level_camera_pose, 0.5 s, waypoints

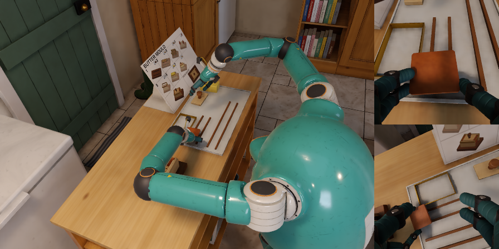R -12 799 1051, -46 86 21, 64 16 75, 63, tips 0 -41 146, 12 39 146, -12 39 147. L -57 975 941, 20 73 66, 91 11 -40, 58, tips 0 37 145, 12 -37 146, -12 -41 147. Base. Camera 1855, -5 69 72, 100 7 0
R497700513454586521564516575063t500500500i500500500m500500500 L486744485520573566591511460058t500500500i500500500m500500500 B500500500

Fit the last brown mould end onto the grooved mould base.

R485702500431567474536564568034t500514500i500485500m500485500 L465722475530540587590518461044t500477494i500519496m500523496
